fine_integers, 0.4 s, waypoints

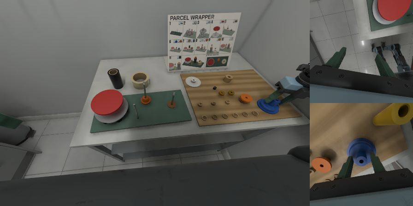R 449 -592 51, 0 0 -100, -33 -94 0, 46. L 339 328 241, 9 -4 -99, -38 -92 0, 80. Base. Head -5 54. Camera 206 -6 441, 58 -5 -81, -8 -100 0
44855,-59237,5060,-30946,5337,-36,4572,33881,32796,24102,30601,-6051,1556,8003,0,0,0,-804,9492

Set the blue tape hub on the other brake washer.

44953,-59245,4860,-30944,5340,-52,4572,33879,32799,24103,30598,-6045,1562,8003,-1,8,0,-804,9488
